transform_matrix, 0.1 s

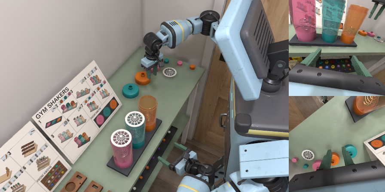R 449 -339 177, 0 0 -100, 59 81 0, 32. L 299 31 61, 78 -54 -31, -57 -82 0, 96. Base. Camera 281 651 1106, 14 -66 -74, -98 -20 0
right matrix: -0.807 0.591 0.001 0.449 0.591 0.807 0.001 -0.339 0.000 0.002 -1.000 0.177; gripper: 0.032
left matrix: 0.256 -0.570 0.781 0.299 -0.174 -0.822 -0.543 0.031 0.951 0.003 -0.310 0.061; gripper: 0.096
base: 0.000 0.000 0.000

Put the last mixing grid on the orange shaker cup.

right matrix: -0.806 0.592 0.000 0.435 0.592 0.806 -0.003 -0.398 -0.002 -0.002 -1.000 0.153
left matrix: 0.256 -0.570 0.781 0.299 -0.174 -0.822 -0.542 0.031 0.951 0.003 -0.310 0.061
